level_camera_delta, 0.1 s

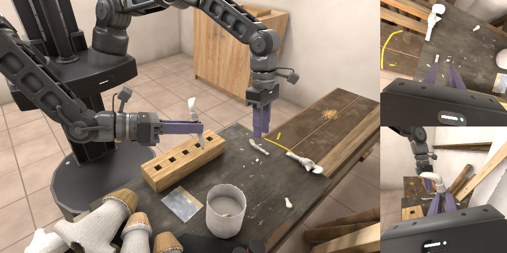R 13 350 452, 97 16 16, 21 -37 -90, 12. L 218 457 565, 7 97 -24, -71 -12 -69, 32. Camera 1249, -1 61 79, 100 1 0

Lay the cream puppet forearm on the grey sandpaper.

R492512497514505510495 L516523504505501489500
